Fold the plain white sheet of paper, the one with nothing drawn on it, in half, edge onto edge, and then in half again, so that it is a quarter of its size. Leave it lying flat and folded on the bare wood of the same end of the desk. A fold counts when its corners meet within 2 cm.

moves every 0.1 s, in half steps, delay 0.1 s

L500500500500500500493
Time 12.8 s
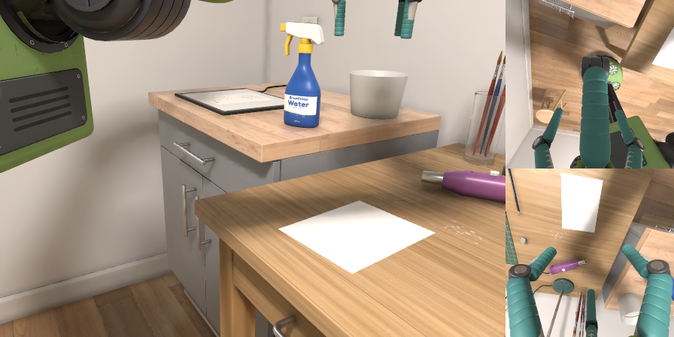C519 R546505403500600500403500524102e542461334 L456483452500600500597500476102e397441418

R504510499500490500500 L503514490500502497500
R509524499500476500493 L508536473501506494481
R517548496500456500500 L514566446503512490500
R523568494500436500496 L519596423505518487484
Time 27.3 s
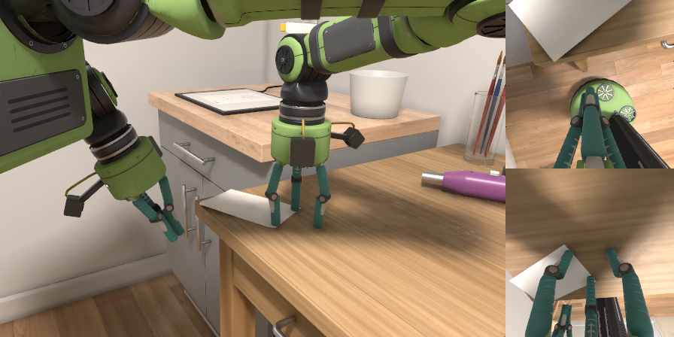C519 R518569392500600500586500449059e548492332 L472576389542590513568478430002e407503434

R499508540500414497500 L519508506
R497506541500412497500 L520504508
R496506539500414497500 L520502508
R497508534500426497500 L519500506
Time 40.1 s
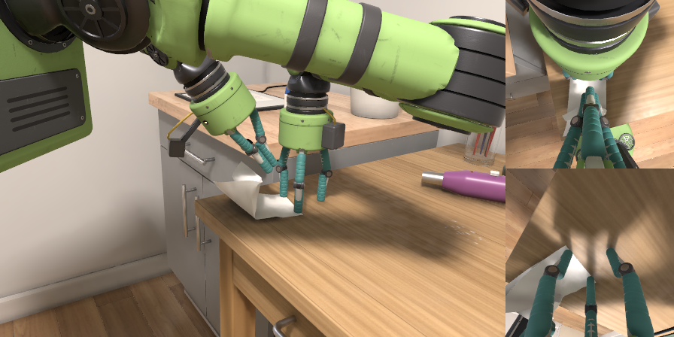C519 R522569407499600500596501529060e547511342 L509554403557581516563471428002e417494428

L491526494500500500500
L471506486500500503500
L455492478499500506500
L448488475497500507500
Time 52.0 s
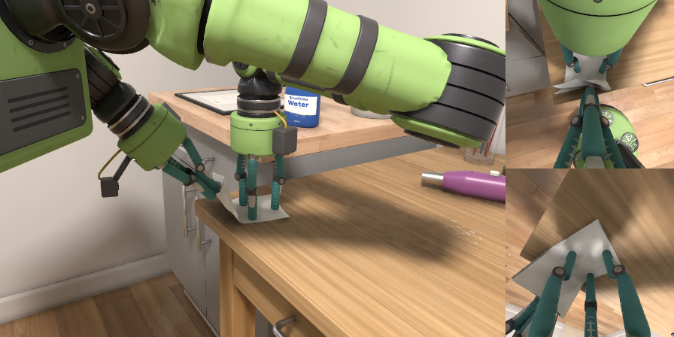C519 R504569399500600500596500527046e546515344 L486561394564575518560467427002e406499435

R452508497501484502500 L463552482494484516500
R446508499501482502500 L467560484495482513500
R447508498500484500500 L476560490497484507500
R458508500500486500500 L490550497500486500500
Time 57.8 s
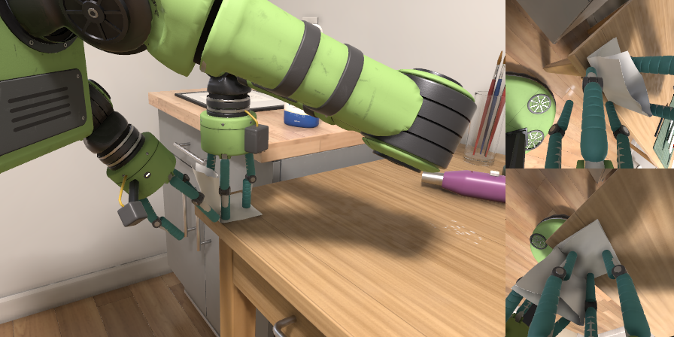C519 R493568399500600500592500540046e542523351 L480571394558577526570436531065e397531428

hold
L504498502
hold
hold
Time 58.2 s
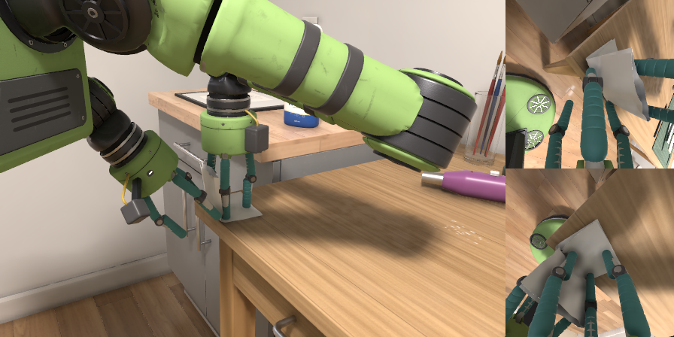C519 R493568399500600500592500540046e542523351 L481571394558577526570436531065e397530428

hold
L496502498
L488504496
L476508490
L466512487
L461512483
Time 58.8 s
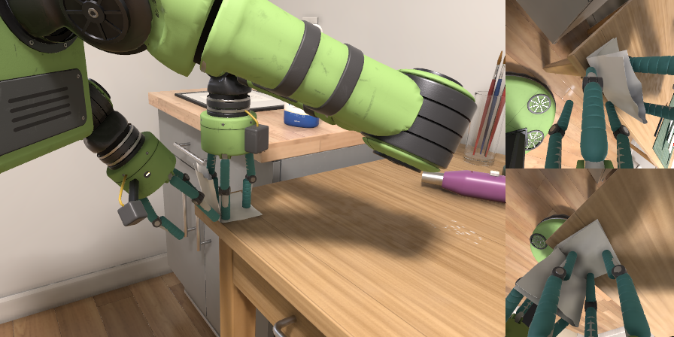C519 R493569399500600500592500540046e542523351 L479571393559577526570436531066e396531428

L462510485
L475508488
hold
hold
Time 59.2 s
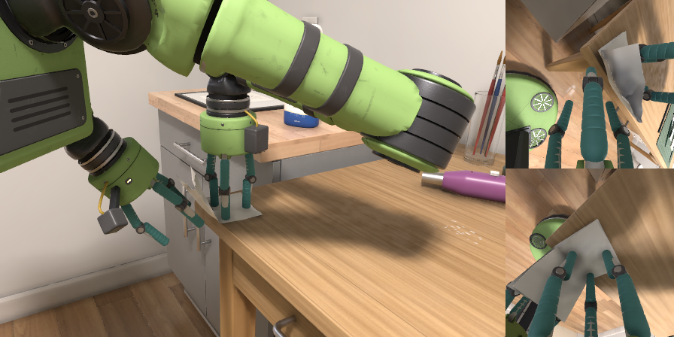C519 R493569399500600500592500540046e542523351 L474573391559577526570436531066e394533428

hold
hold
R499500498
R499490498e505488504 L501502504
R499476498e509476509
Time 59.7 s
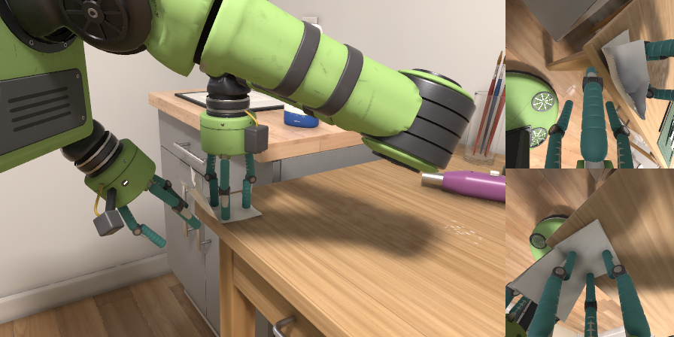C519 R493569399500600500592500540046e542523351 L474573391559577526570436531066e394533428

R500466500500500500512e514468510 L502502506
R505468504500502500500e511472509 L503502505
R509482509500506500523e508482504 L503504505500500500503
R514494512
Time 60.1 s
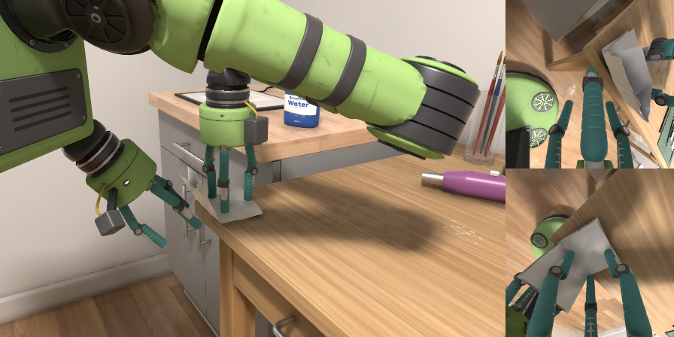C519 R493564399500600500592500540061e544519353 L474573392559577526570436531066e393533429

R515500514 L502504503
R511502512
hold
hold
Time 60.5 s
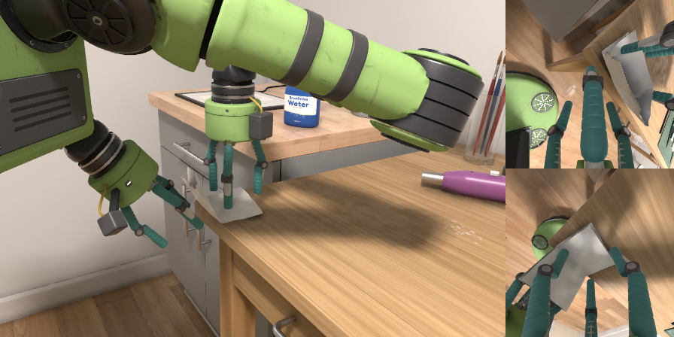C519 R495564401500600500593500538070e544518353 L474574392559577526570436531069e393533429

L500500500
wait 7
L499500498
hold
hold
hold
hold
R500512500
R500526500
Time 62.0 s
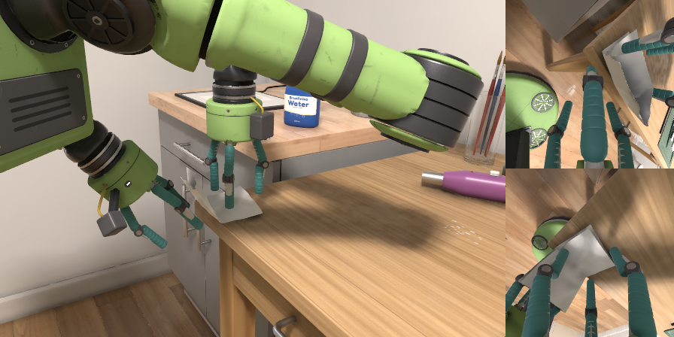C519 R495564401500600500593500538070e544519353 L474574392559577526570436531069e393533429

R499536498
R499538498
R500528497 L504502502
R500516500 L507506503500498500500
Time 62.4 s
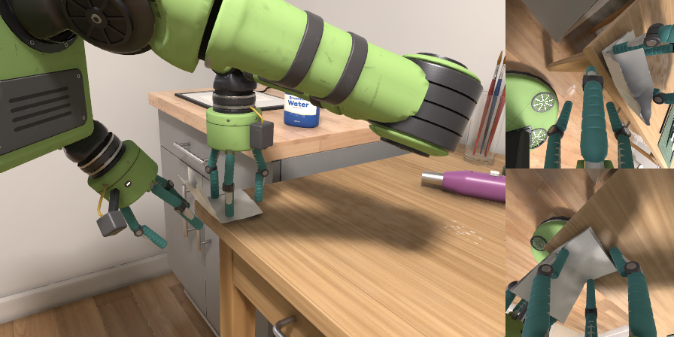C519 R495568401500600500593500538070e544520352 L474574392559577526570436531069e393533429

R497508500500496500500 L511508505
R493508500500492500500 L511510505500496500500
R490508500500490500500 L512510506
R487508499 L512508506
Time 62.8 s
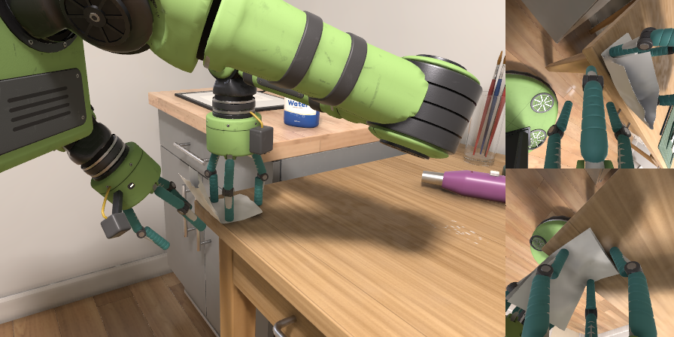C519 R494569401500600500592500540071e543520352 L475575393558577527570436532069e394533428

R489508498502494499500 L515502507500498500500
L516496508
L515490507
L512486506
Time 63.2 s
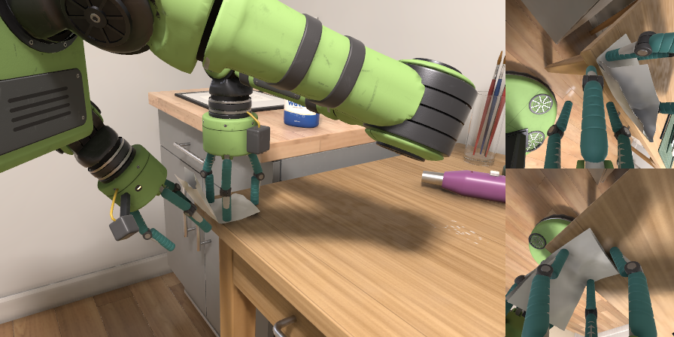C519 R493569401500600500591500542071e543521353 L477575393558577527569436533069e395533428

R499508498500500500500 L509486506
L512484506
L513484505
L512490506
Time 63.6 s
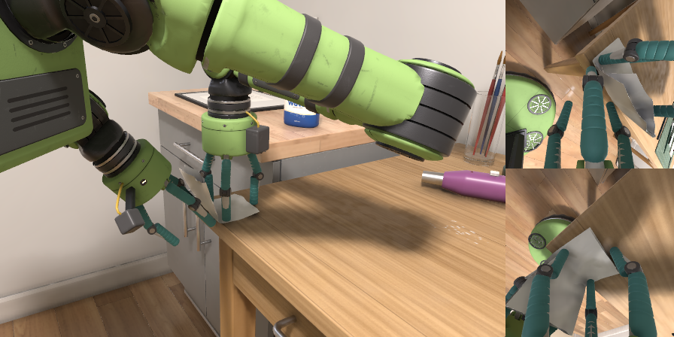C519 R493569401500600500590500543071e543521353 L479573394558577527569436533068e396532428

R499508498 L512492506
L512494506
hold
hold
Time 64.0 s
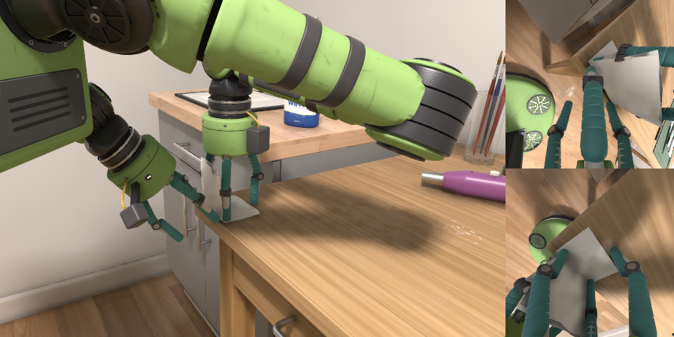C519 R493569401500600500590500543071e543521353 L480572395558577527570436533068e397531428

hold
R500508497 L497498500
R506508498500502500500 L489500495502502499500
R516508498500506500500 L492496496510512503500
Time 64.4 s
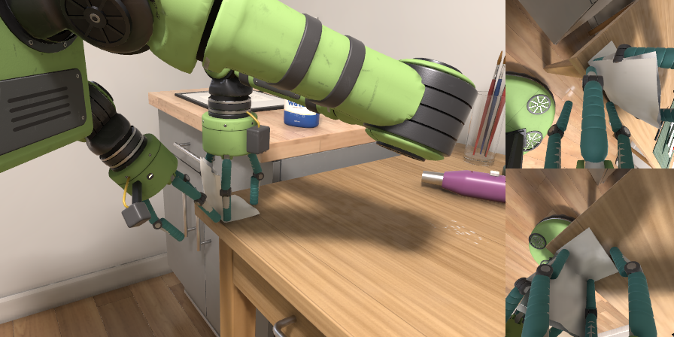C519 R493569401500600500590500543071e543521353 L480572395558577527570436533068e397531428

R530508498499512498500 L498492497517524507489
R546508499499516498500 L504490499524536510500
R556508500502518499500 L510490500527542510481
R559508500502518499500 L511490502528544512500
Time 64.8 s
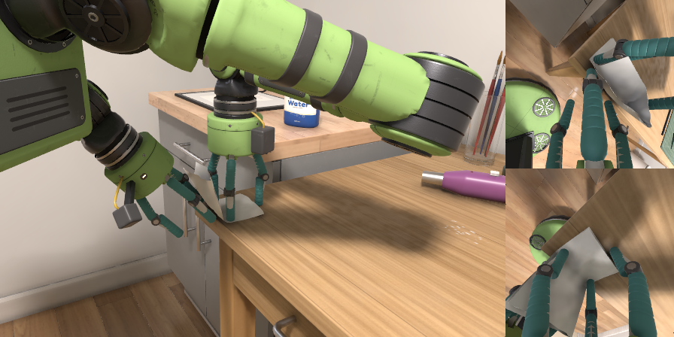C519 R497569401499600500593501538071e545518349 L480571394559576526575436519054e398527430

R557508501500518497500 L511488502528544512490
R547508501500514497500 L514488502528544512500
R537508501500512497500 L514488502526542513490
R524508500 L514490502528542512500
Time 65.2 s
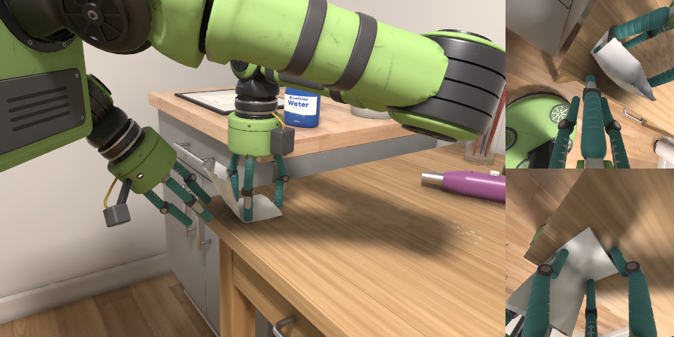C519 R503569401499600500595501530071e546514346 L481569395560576524579439495039e400521432

L514488502528542512490
L515490504528544512500
L515490504527544510489
L515490504527544510500
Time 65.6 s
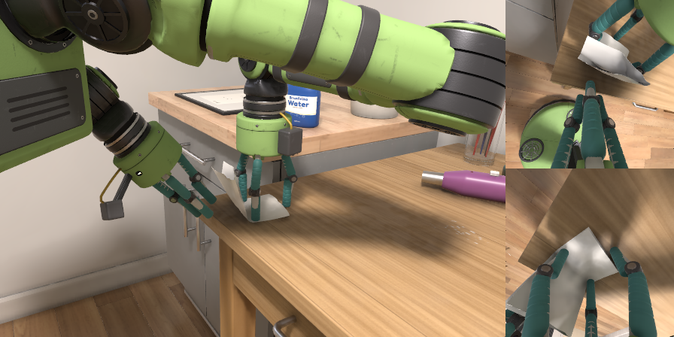C519 R506569401500600500596501527071e547512344 L483567395560577522579447469021e403513434

L515490504529544509494
L515490504529544509500
L515490504529542509495
L514492502525536507500
